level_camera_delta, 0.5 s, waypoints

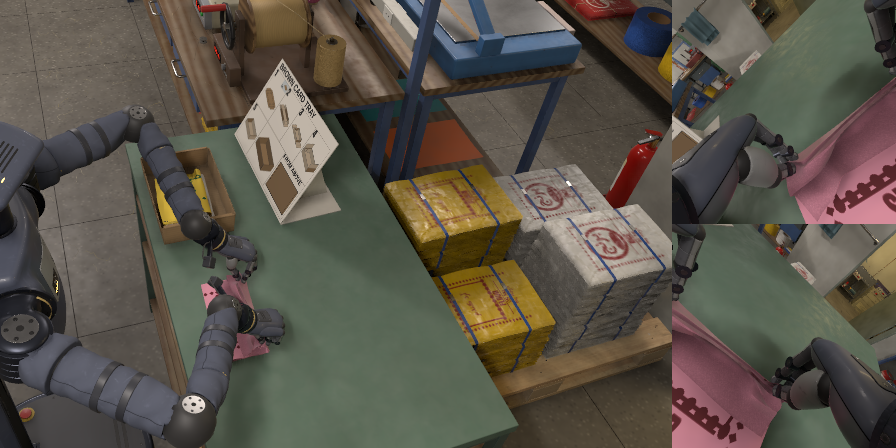R -18 1397 955, 2 100 2, 87 -3 49, 0, tips 16 40 125, 25 51 126, 4 49 125, -10 43 56, -22 42 51. L -90 1398 1144, 3 100 0, -97 3 -23, 0, tips 15 -38 125, 26 -48 125, 8 -50 126, -10 -43 56, -22 -42 51. Base. Camera 2270, 8 72 69, 99 -11 0

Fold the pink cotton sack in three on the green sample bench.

R492467496497500508501t501526489i495487494m501489494r500500500l500500500 L492467498497501508500t502474489i494512495m496511493r500500500l500500500 B500500500
